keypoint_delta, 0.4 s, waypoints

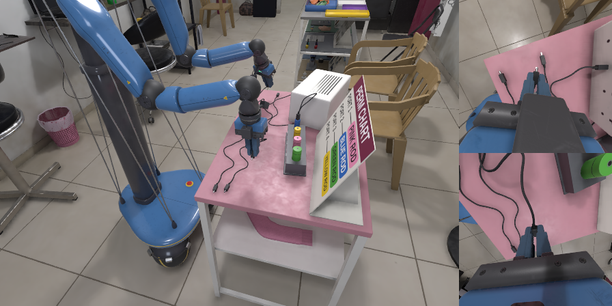R 50 585 715, 7 100 -5, 91 -8 -42, 11. L 168 615 1280, 31 91 29, 69 0 -73, 11. Base. Camera 1478, -3 64 77, 100 5 0

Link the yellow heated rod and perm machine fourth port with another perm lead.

R520479509571478580547479583 L503489475507500460539500454 B500500500
